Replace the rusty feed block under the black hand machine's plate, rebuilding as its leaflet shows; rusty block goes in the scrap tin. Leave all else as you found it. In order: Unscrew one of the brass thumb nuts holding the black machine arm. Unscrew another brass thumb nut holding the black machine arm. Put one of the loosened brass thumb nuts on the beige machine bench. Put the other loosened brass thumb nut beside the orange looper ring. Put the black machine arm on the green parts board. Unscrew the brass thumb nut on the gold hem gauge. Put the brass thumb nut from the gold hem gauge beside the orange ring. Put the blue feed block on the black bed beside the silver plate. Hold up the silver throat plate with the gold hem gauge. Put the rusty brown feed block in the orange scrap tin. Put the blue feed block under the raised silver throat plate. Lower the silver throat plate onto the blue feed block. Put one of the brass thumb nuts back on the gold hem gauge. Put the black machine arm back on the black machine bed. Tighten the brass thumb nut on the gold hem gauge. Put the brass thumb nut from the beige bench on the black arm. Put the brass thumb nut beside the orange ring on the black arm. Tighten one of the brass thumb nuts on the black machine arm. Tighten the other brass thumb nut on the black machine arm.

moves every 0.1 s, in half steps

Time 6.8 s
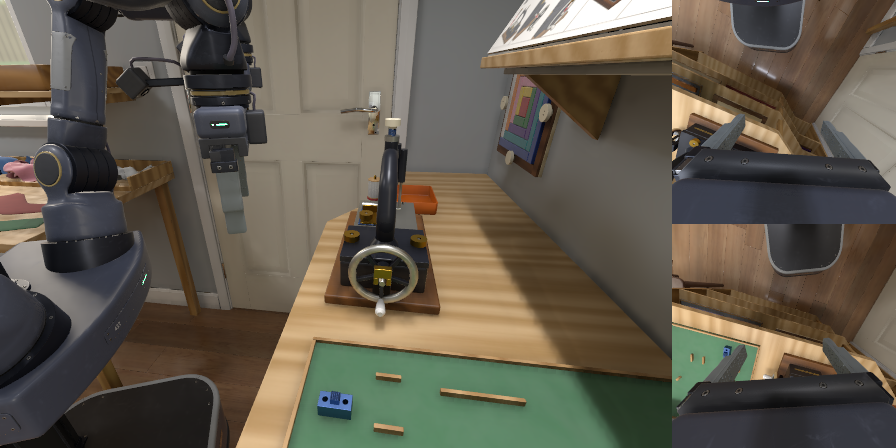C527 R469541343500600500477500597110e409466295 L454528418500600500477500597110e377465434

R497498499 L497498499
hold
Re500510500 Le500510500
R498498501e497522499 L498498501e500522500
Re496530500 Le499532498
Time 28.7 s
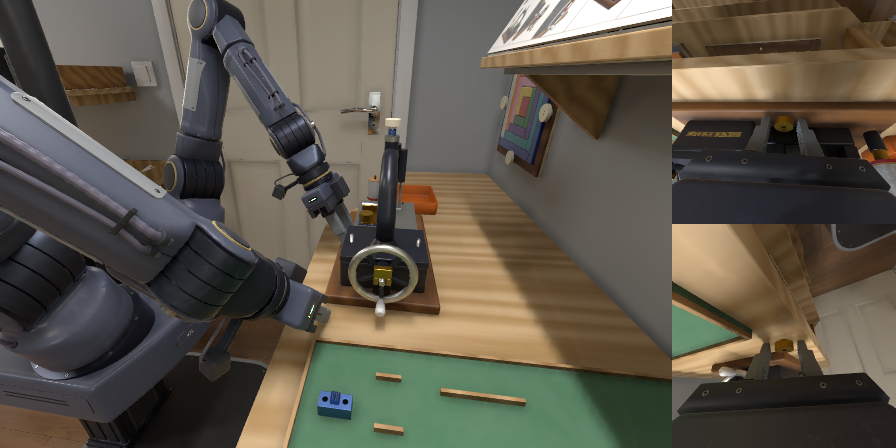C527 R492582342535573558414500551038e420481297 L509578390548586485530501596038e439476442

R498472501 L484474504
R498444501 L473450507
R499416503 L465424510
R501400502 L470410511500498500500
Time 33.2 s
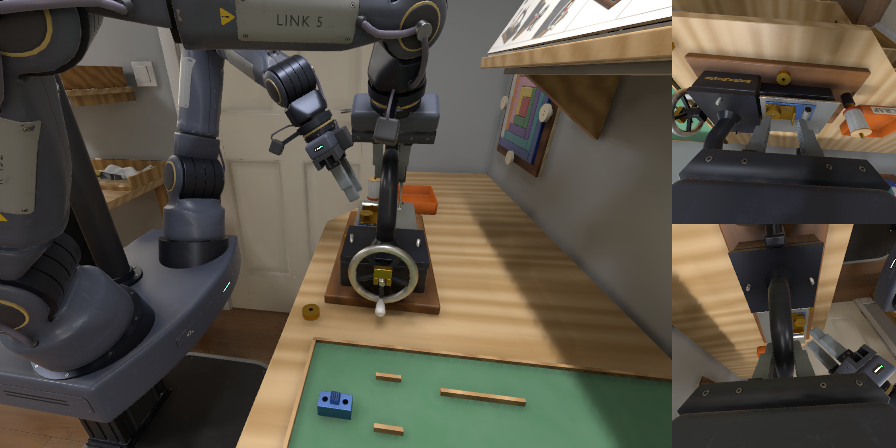C527 R523537372508587549401499517025e445486317 L512554391550586491518500598038e431475449

R499446498
R496436495
R493422479503504497500
R490418465503510497500
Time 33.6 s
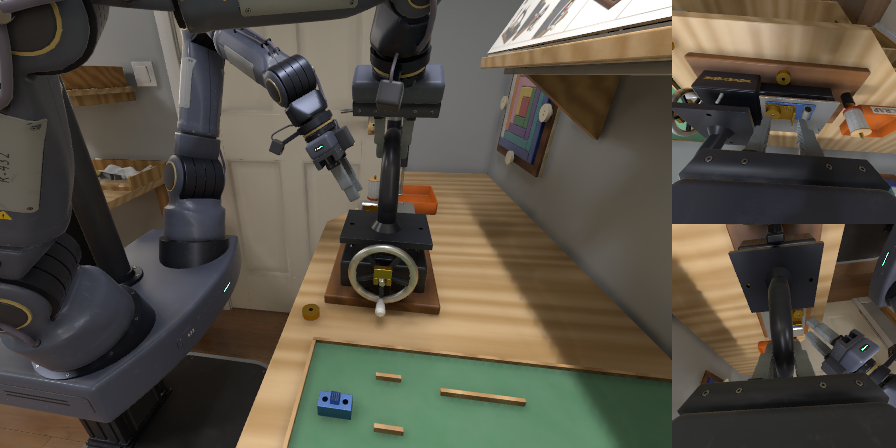C527 R523527371508587548402499518025e444485318 L512554391550586491518500598038e431475449

R485436439503522497500
R481466419501534497500 L498500496
R479482405502542499500 L511508485
R480486406502542499500 L522518471
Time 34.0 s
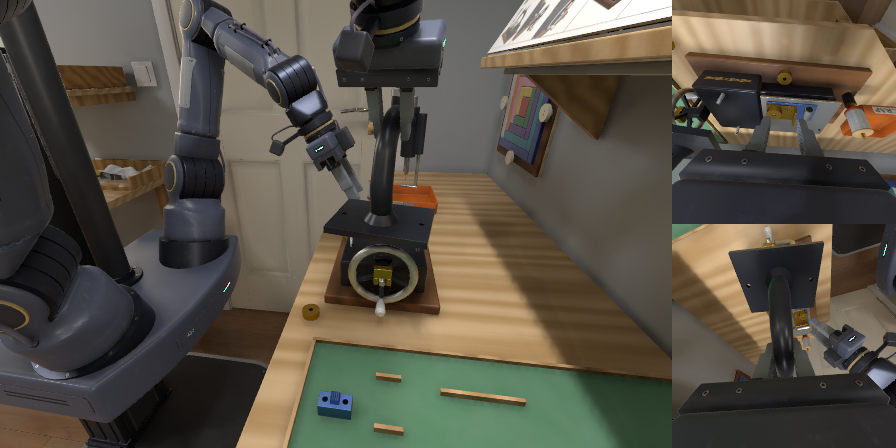C527 R520519355520587546408500539025e433481312 L512554390550586491518500598038e432475447

R481488410502544499500 L523524473
R485490417500544500500 L516526480
R484490426500544500500 L507524491498500501500
R486492430499542498500 L503524497498500501492
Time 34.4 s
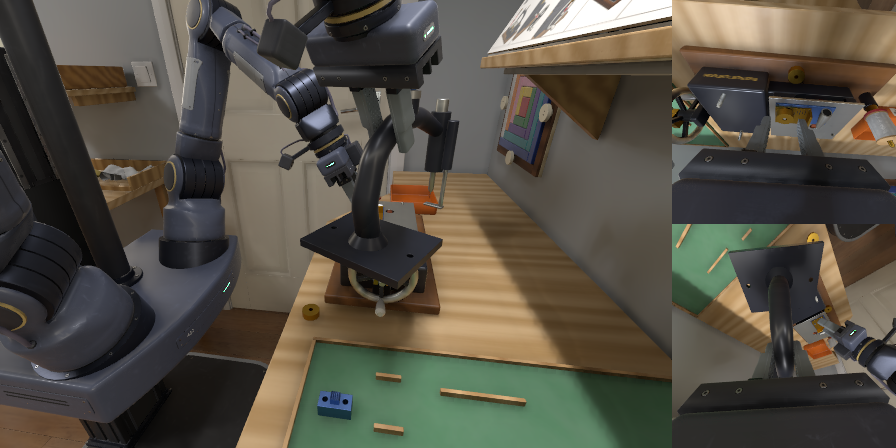C527 R517519337533587537426499567025e421477307 L516560385549587491518500598038e438475442

R487494434501544497500 L517516493
R490494435501544497500 L523506488
R491494437500542500500 L485500495
R491494437499544498500 L444498506
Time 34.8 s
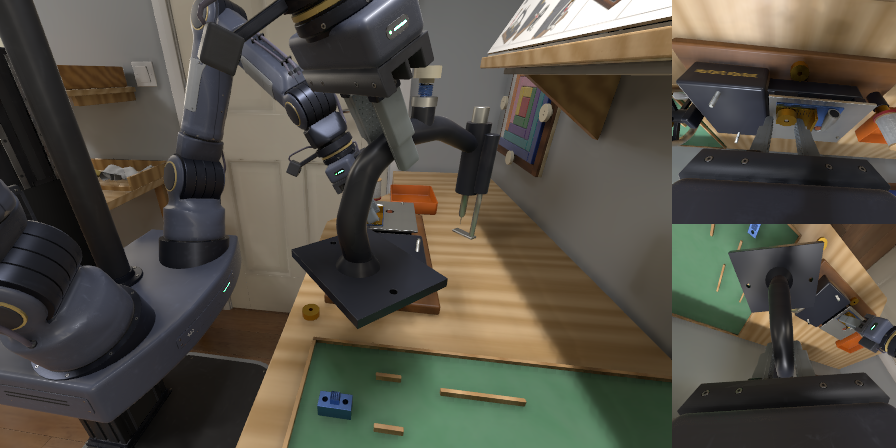C527 R516520323543587524452500588025e412476305 L519562385549587491517500599030e440476440

R488496440501544497500 L443498513500500500500
R493498442501544497500 L480496515
R505506439500544500500 L532498508
R519516442499540498500 L563500495
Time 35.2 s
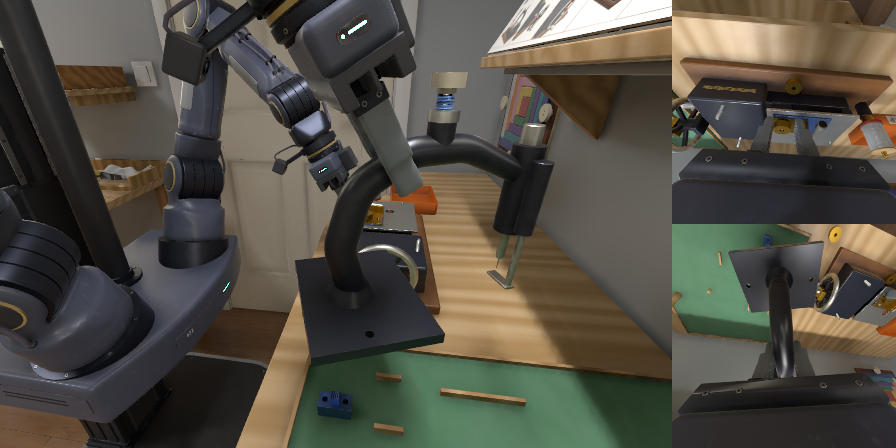C527 R515521310549587508484500599025e409476305 L515562386549587491518500598030e437475442

R537530449499534498500 L550500485
R555542459499528498500 L511500485
R567550469499522498500e576512520 L463498494
R576554474499516498500e586518522 L432498509
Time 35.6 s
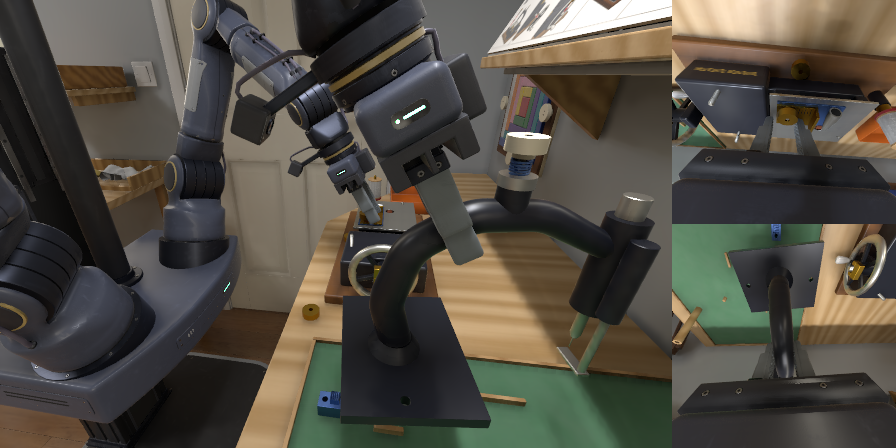C527 R527532301549587498506499600025e420477307 L519562385549587492517500599030e440476439

R576554479499514498500e589524516 L443496515
R571554478499512498500 L479496518
R550548485499508498500 L531498506
R528540495 L562500493
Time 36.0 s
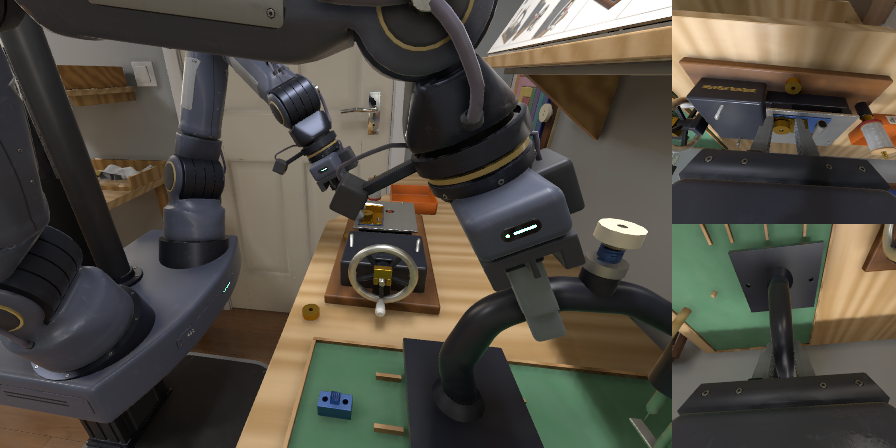C527 R542545296549587493515499599025e436483310 L515562386549587491518500598030e437475442

R508528499 L548500486
R499518503 L511498485
R495502504 L460498493
L432498509
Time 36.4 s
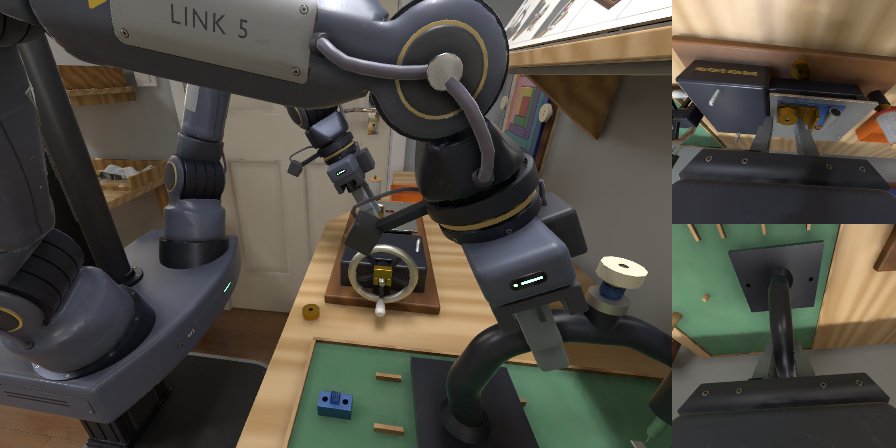C527 R544551296549587493515500599025e438484310 L519562385549587492517500599031e440476439

L443498513
L483498516
L534498507
L563500495
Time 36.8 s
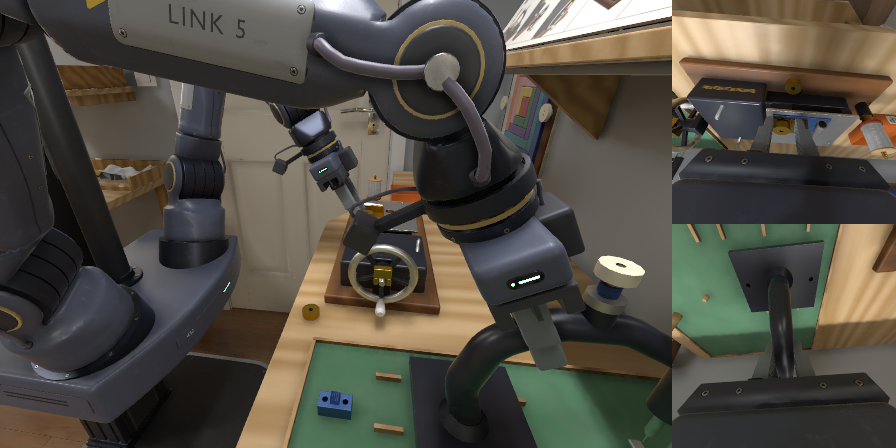C527 R543551296549587493515499599025e438484310 L515562386549586491518500598030e437475442

L550500485
L511500485
R496492502 L463498494
L432498509
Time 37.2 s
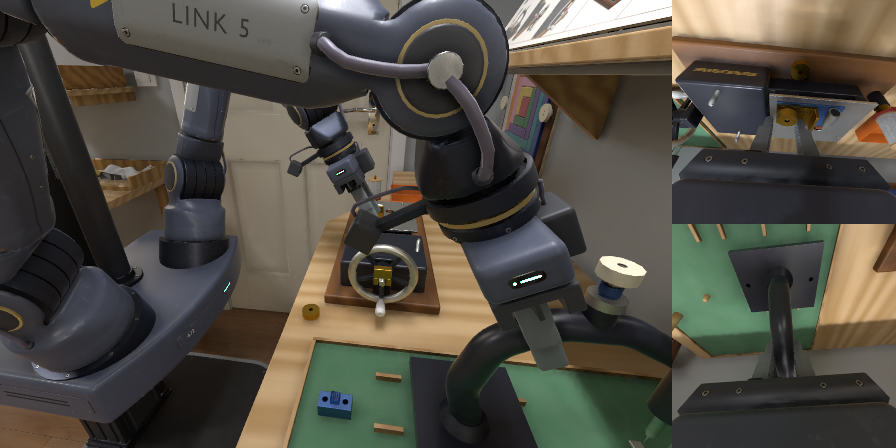C527 R544551296549587493515500599025e438484310 L519562385549587492517500599031e440476439

L445496513
L480498515
R496492502499502498500 L532498508
L563500495
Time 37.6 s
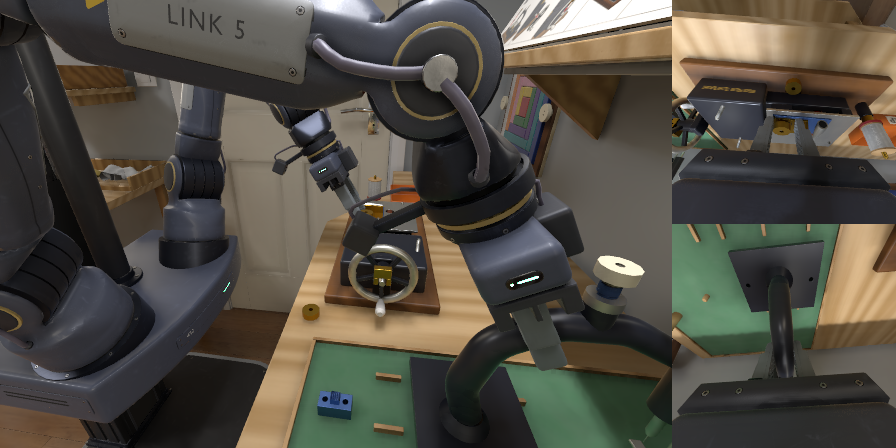C527 R543551296550587493515500599025e438484310 L515562386549587491518500598030e437475442

R498492501 L552500495
hold
hold
L499498503
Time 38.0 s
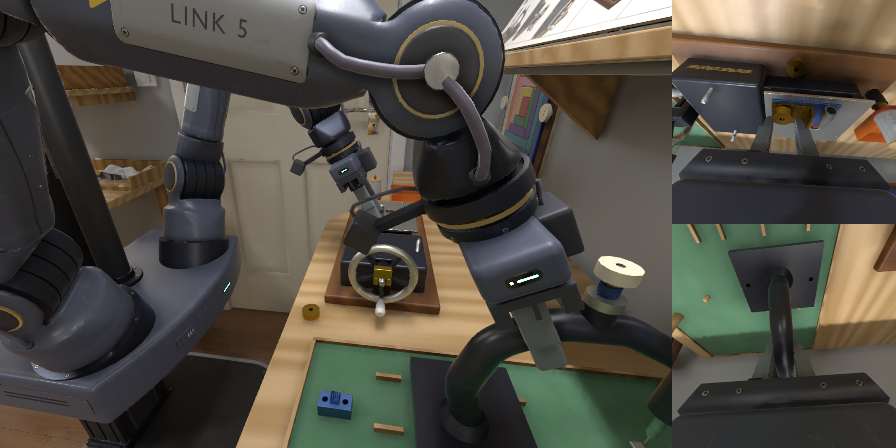C527 R543551296549587492515500599025e438484310 L521562386549587491517500599030e441476439

R498498501500500500519 L498498501
L497498493
L489498485
L459498491
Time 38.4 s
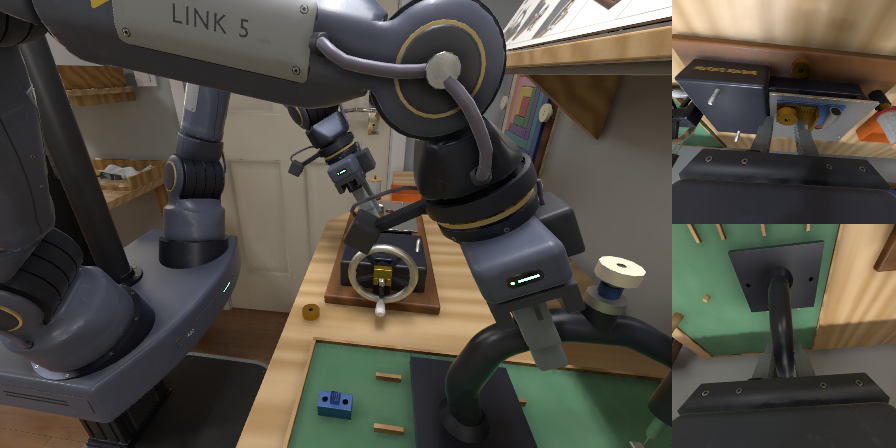C527 R544551296549587492516500599032e438484310 L520562384549587492517500599030e441476438

L434498508
R496502502 L443498515
L483498516
L535498507
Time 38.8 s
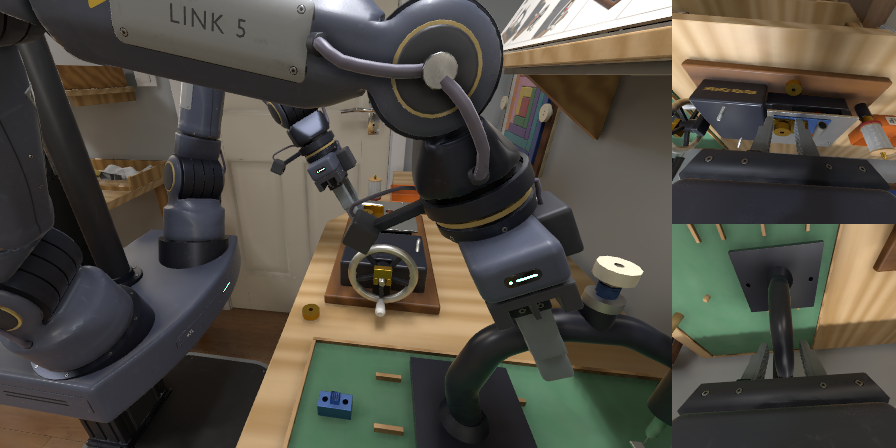C527 R543551296549587492516500599044e438484310 L513562387549586491517500598030e436475443

R496496502 L564500492
R484476503 L548500486
R466456506501500502490 L513500484
R436456512501500508500 L460496493
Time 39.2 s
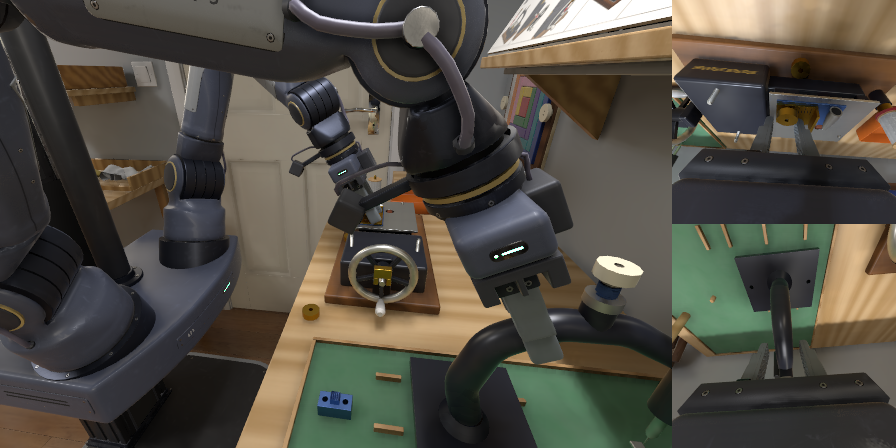C527 R539546297548587493515500599044e435482310 L521562384549587492517500599030e442476438

R413476515503500516500 L431496507
R395500519504500524500 L441498514
R390520518504500529500 L483498516
R395540519504500531500 L534498509
